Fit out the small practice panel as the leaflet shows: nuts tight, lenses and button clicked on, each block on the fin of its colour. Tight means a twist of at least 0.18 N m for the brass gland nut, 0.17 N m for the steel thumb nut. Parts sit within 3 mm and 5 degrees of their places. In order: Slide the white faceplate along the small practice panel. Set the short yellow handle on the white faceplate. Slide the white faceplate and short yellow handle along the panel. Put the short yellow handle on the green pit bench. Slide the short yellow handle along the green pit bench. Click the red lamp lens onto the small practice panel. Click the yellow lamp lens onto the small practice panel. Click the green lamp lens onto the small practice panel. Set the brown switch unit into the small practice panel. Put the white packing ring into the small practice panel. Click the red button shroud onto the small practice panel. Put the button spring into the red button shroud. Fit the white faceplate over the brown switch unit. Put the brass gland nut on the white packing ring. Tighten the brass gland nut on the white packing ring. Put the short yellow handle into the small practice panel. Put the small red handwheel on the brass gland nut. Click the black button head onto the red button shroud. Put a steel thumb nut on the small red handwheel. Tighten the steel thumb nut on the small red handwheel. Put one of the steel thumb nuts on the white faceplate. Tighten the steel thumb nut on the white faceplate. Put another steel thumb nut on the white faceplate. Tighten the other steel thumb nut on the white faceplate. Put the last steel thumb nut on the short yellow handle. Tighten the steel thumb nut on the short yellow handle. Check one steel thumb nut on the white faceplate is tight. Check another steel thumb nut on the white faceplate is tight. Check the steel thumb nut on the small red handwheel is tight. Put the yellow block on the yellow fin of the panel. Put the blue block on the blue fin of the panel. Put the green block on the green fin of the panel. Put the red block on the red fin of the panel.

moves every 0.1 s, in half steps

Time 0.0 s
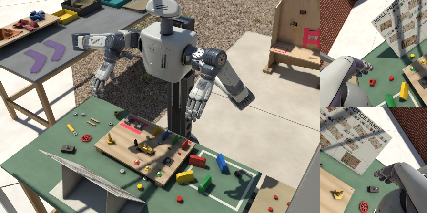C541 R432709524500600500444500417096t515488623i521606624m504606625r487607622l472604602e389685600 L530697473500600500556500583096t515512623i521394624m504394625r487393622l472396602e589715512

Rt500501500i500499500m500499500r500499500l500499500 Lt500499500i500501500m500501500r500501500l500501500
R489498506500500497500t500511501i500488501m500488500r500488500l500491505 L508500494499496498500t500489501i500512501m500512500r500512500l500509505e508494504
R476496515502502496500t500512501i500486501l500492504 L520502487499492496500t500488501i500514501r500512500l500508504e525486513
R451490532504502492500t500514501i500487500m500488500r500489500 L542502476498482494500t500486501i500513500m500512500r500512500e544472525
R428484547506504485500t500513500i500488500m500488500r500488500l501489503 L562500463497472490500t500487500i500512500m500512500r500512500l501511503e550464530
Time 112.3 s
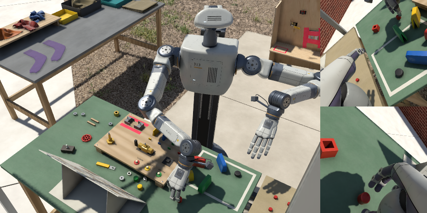C541 R514781427500600500444500417041t515519624i524575625m506575625r490540566l479539560e480732517 L605751471500600499558500582096t517531614i527357597m504346602r482355597l462377585e690714533

hold
hold
R498510494t500503500m500499500
R497518490498500501500t500508499i500497500m500496499r500500499l500500499
R497528490t500503500i500499500m500499500r500500499l501500500
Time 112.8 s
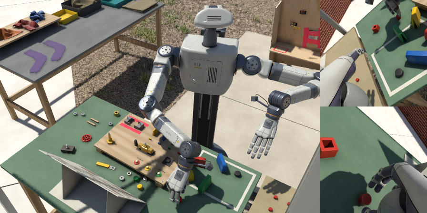C541 R513783426500600500444499417034t515524624i524573625m506573625r490540566l479539559e481732517 L605751471500600499558500582096t517531614i527357597m504346602r482355597l462377585e690714533

R499528496t501508498i500496499m500496499r500500498l500500499
R500524500t500501500i500499500m500499500r500500501l500500501
R501516502t500507499i500496500m500496499r500500499l500500499
Rt500499501i500501501m500500501r500500501l500500501
R500504500t500496501i500500501
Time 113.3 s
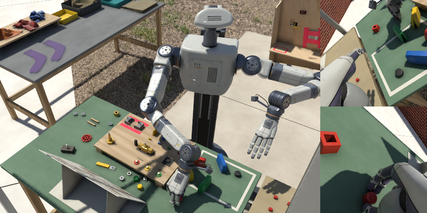C541 R513788426500600499444499417028t515528624i524571625m506570625r490540565l478539559e482735517 L605751471500600499558500582096t517531614i527357597m504346602r482355597l462377585e690714533

hold
Ri500499500
hold
Rt500505500i500493500m500495500
Ri500494500
Rt500505500i500493500m500495500
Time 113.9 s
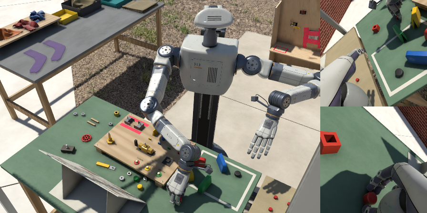C541 R513788426500600499444499417024t515527624i524566626m506567626r490540566l478539560e482735517 L605751471500600499558500582096t517531614i527357597m504346602r482355597l462377585e690714533

Rt500504500i500493500m500495500
Rt500504500i500493500m500495500
Rt500499500i500498500m500494500
R500498500t500503499i499496499m500499499e498490497
R500494500t500508498i499495498m500498498r500500499l501500499e498490497
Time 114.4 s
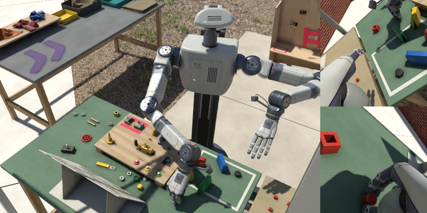C541 R513788426500600499444499417019t515528625i524561626m506562626r490540566l478539560e482734517 L605751471500600499558500582096t517531614i527357597m504346602r482355597l462377585e690714533

R498482501t501514497i499494498m500497498r500500497l501500497
R498470501
R500458500t502512497i499494498m500496499r500500497l501500497
R500454500m500495498r500500497l501500497
R500462500
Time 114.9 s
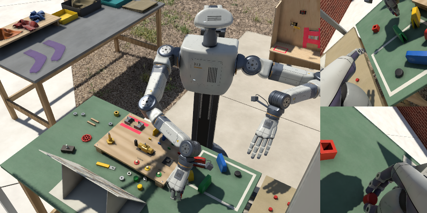C541 R513780426500600499444499417016t515530625i524560626m506563625r490540562l479539556e480731516 L605751471500600499558500582096t517531614i527357597m504346602r482355597l462377585e690714533

R500478500r500500497l500500498
Rr500500497l500500498
Rt502512497i499493498l500500498
Rr500501498l500501498
R498500501
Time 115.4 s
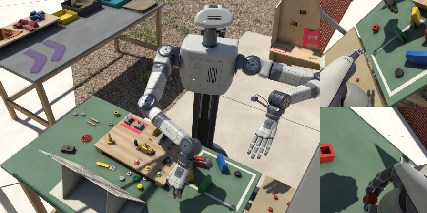C541 R513777426500600499444499417016t515530625i524560626m506562625r490540558l479540553e480730516 L605751471500600499558500582096t517531614i527357597m504346602r482355597l462377585e690714533

R492492509
R477484520r499501499l500501499
R456478541
R436478558502500499500e411498535
R423480571t503512496r500502499l500501499e399496546
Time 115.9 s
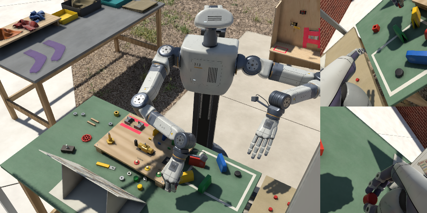C541 R506774433500600499444499417016t515530625i525559626m506562625r490541557l478541551e469730520 L605751471500600500558501582096t517531614i527357597m504346602r482355597l462377585e690714533

R418480574
R420484576502500499500
R418488574
R420490573
R421492575503500498500
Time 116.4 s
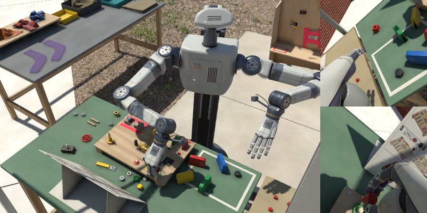C541 R486770452500600499444500417016t516530624i525560626m506562625r490543556l478542551e446730536 L605751471500600499558501582096t517531614i527357597m504346602r482355597l462377585e690714533

R423492574e426490578
R423494571e434486578
R426498564e442484576
R432504556
R455514539
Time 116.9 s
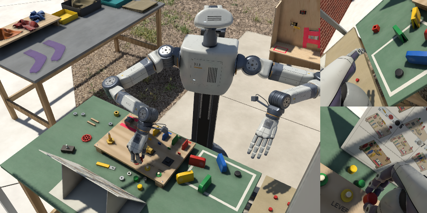C541 R468769468501600500444501417016t516530624i525560626m506562625r490543556l478542551e431728555 L605750471500600499558501582096t517531614i527357597m504346602r482355597l462377585e690714533

R473518523
R492514509
hold
hold
hold
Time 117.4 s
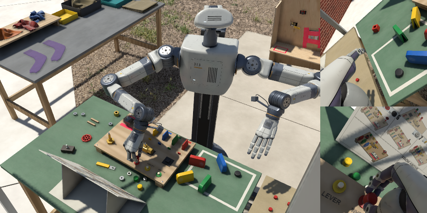C541 R464772472501600501444501417016t516530624i525560626m506562625r490543556l478542551e428728560 L605751471500600499558500582096t517531614i527357597m504346602r482355597l462377585e690714533

R497502500t503514496i498492497m500494498
R496506498t503518494i497490496m500492497
R496512498t503519494
R497514500
R500516500
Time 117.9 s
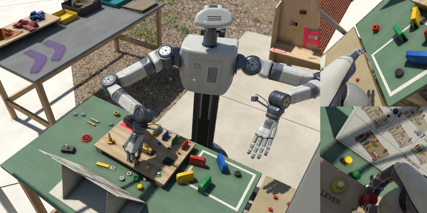C541 R463774471501600501444501417015t516531624i524560626m507562625r490543556l478542551e428729560 L605751471500600499558500582096t517531614i527357597m504346602r482355597l462377585e690714533

R500514500m499492497
R501514502
R500514500
R500512500
R500512500
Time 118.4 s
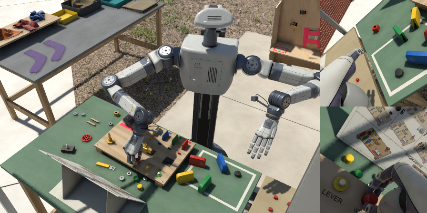C541 R464776471501600500444501417015t516531624i523559625m506561625r490543556l478542551e429730560 L605751471500600499558501582096t517531614i527357597m504346602r482355597l462377585e690714533

hold
hold
R498506501
R498502501
hold
Rt501519494i499490497m500493497
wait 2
R498500501
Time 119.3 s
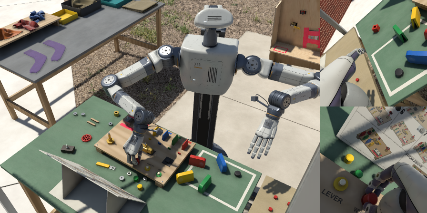C541 R464776472501600500444501417015t516531624i524559626m506561625r490543556l478542551e429730560 L605751471500600499558501582096t517531614i527357597m504346602r482355597l462377585e690714533

R498496501
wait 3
Rt500509497i499495498m500496498
R500496500t500499500i500499500m500499500
Rt500498500i500502500m500502500
R500496500499500498500t500496500i500504500m500504500
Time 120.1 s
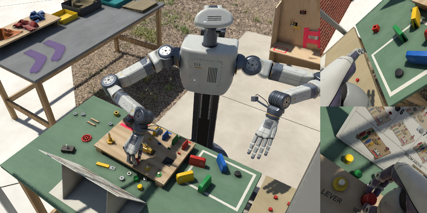C541 R463776472501600501443501418019t516528624i525561626m506563625r490543556l478542551e429730560 L605751471500600499558500582096t517531614i527357597m504346602r482355597l462377585e690714533

Rt500491500i501513500m500511500r500499502l500499501
Rt499488500i499515499m500511500r500497503l501498505
Rt499493500i499510500r500498506l500499504
Rr500499504l501498504
Rl501499504
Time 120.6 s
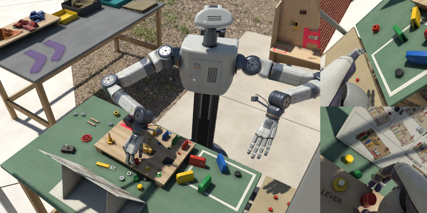C541 R463776472502600500443501418042t515518624i524576626m506575625r490540562l478539556e428730561 L605751471500600499558500582096t517531614i527357597m504346602r482355597l462377585e690714533

Rr500500502l501499504
R500492497r500500502
R502478493500496500500r500500502
R507468470500484500500r500500502l500500501
R514474439501466502500r500500502
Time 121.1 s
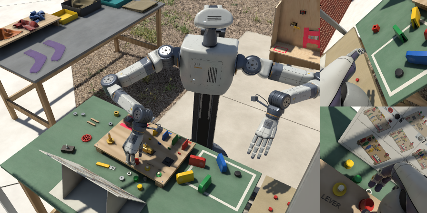C541 R464771468502600500449501414042t515518624i524575626m506575625r490540565l479539559e429729559 L605751471500600499558500582096t517531614i527357597m504346602r482355597l462377585e690714533

R519490413500454503500r500500502
R519508403498448501500
R517524407498450501500e531500451
R510538417498454501500
R505542441498468501500
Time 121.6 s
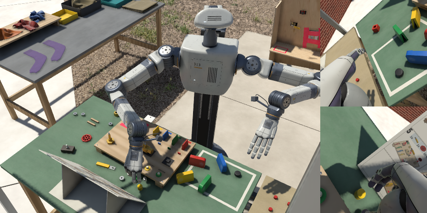C541 R468775446500600501488501401042t515518624i524575626m506575625r490540566l479539560e436728547 L605751471500600499558500582096t517531614i527357597m504346602r482355597l462377585e690714533

R503542468497482500500
R502530489
R500514500
hold
R501502502
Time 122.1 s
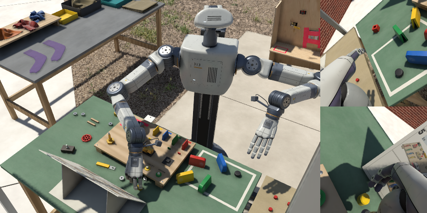C541 R468780444500600500493500400042t515518624i524575626m506575625r490540566l479539560e438731545 L605751471500600499558501582096t517531614i527357597m504346602r482355597l462377585e690714533

hold
hold
hold
R498510497t500502500i499497500m500499500
R498522494t500508499i499494499m500496499r500500499l500500499
R498532494t500503500i500497500m500498500r500499500l501500500
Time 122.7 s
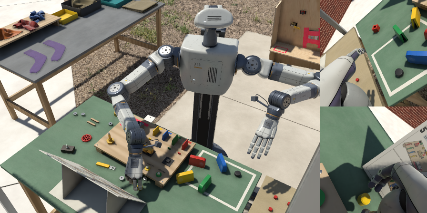C541 R468782443500600500492500400037t515521624i523572626m506574625r490540566l479539559e439732544 L605751471500600499558500582096t517531614i527357597m504346602r482355597l462377585e690714533

R499534496t500509499i500495499m500495499r500500498l500500499
R499528498t500501500i500498500m500499500r500500501l500500501
R502518499t501508499i500495499m500496499r500501498l500500499
R500508500t500496501i500502501m500500501r500500501l500500501
hold
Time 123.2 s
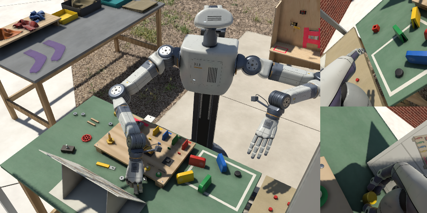C541 R468788443500600500492500400026t516528624i524568625m506569625r490540565l479539559e440734544 L605751471500600499558500582096t517531614i527357597m504346602r482355597l462377585e690714533

Ri500503500
Rm500501500
hold
Rt500506500i500495500m500495500
Ri500496500
Rt500506500i500496500m500495500
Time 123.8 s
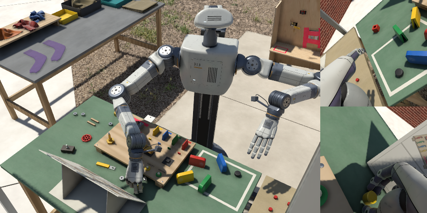C541 R468788443500600500492500400025t515527625i524567625m506567626r490540566l478539560e440734544 L605751471500600499558500582096t517531614i527357597m504346602r482355597l462377585e690714533

Rt500505500i500495500m500494500
Rt500505500m500495500
Rt500505500i500495500m500494500
Rt500503499i500499500m500498499
Rt500508497i499498499m500497498r500500499l501500498
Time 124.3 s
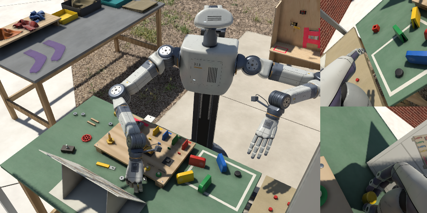C541 R468788443500600500492500400018t515530625i524563626m506562626r490540566l478539560e440734544 L605751471500600499558500582096t517531614i527357597m504346602r482355597l462377585e690714533

Rt501513496i499496498m500495497r500500497
Ri499495498l501500497
R500498500m500494498r500500497
R500492500r500500497l501500497
R502480499r500500497
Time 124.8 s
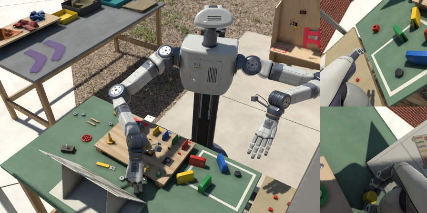C541 R468788443500600500492500400017t515531624i523563625m506563626r490540562l479539556e440734544 L605751471500600499558500582096t517531614i527357597m504346602r482355597l462377585e690714533

R503468500r500500497l500500498
R501460502r500500497l500500498
R498454501
R497460500r500501498l500501498
R500478500
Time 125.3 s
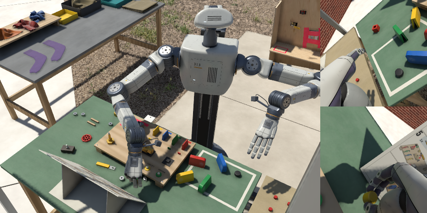C541 R467778443500600500492500400016t516532624i524563625m506562626r491540558l479539553e439731544 L605751471500600499558500582096t517531614i527357597m504346602r482355597l462377585e690714533

hold
Ri499495499r499501499l500501499
hold
R501498502
R503488508m500494497r500501499l500501499
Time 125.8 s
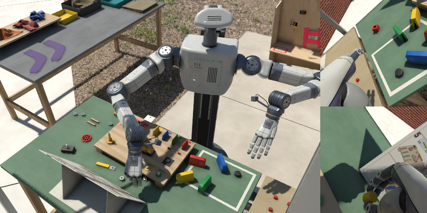C541 R468778443500600500492500400016t516532624i524563625m506562626r490541557l478541552e439730544 L605751471500600499558500582096t517531614i527357597m504346602r482355597l462377585e690714533

R510474520e487484510
R519462545501500502500e475478524
R532460571
R537470585504500502500
R534486582
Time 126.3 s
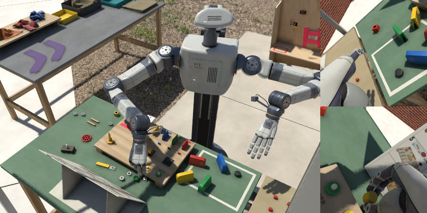C541 R473770455499600500492500400016t516532624i524563625m506562625r490542556l478542551e433727551 L605751471500600500558500582096t517531614i527357597m504346602r482355597l462377585e690714533

R522506556
R511520527
R503518508
hold
hold
